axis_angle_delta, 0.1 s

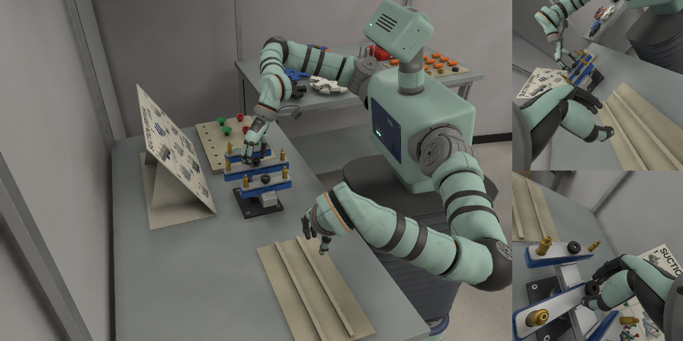R 508 8 132, 0 -1 -100, 81 59 0, 33, tips 13 16 105, 18 63 105, 4 62 106. L 442 356 140, 1 0 -100, -13 99 0, 36, tips 13 -15 104, 18 -64 105, 3 -63 105. Base. Camera 656 911 750, -13 -80 -58, -98 18 -3

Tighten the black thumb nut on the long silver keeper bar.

right position: 0.1 0.0 -0.1; rotation: 0.02 0.02 1.00 23.5; gripper: 3.4; thumb: 0.0 0.0 0.0; index: 0.0 0.1 0.0; middle: 0.0 0.0 0.0
left position: 0.0 0.0 0.0; rotation: 0.94 0.33 -0.09 0.1; gripper: 3.6; thumb: 0.0 0.0 0.0
base: 0.0 0.0 0.0
